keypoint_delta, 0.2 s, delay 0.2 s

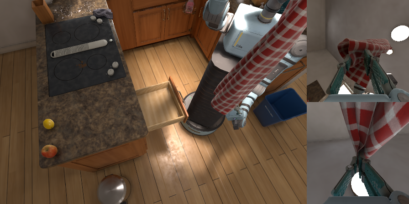R 351 116 420, 49 -34 -80, 85 0 52, 3. L 376 756 356, -57 -82 10, 81 -58 -10, 34. Camera 1970, 0 90 44, 100 0 0

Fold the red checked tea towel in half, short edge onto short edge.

R500500500504500502497500497 L500500500489509501511493498
